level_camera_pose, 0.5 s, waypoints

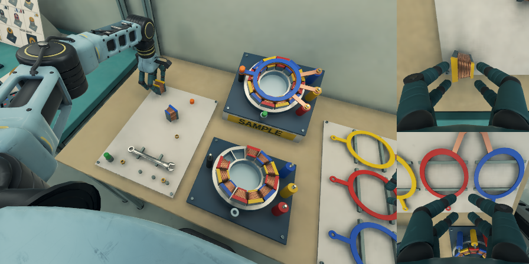R 460 430 110, -1 100 1, -38 1 -93, 18, tips 19 -18 130, 19 17 131, -19 17 130, -19 -16 130. L -178 518 581, 0 100 0, -39 0 -92, 44, tips 18 30 131, 19 -30 131, -19 -29 131, -19 29 131. Base. Camera 1446, 0 83 55, 100 0 0
R615608277499600501462501407018t500500500i500500500m500500500r500500500 L455630395500600500461500408044t500500500i500500500m500500500r500500500 B500500500

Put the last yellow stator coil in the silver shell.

R623620273500600500462500407021i500502501m500502501r500497500
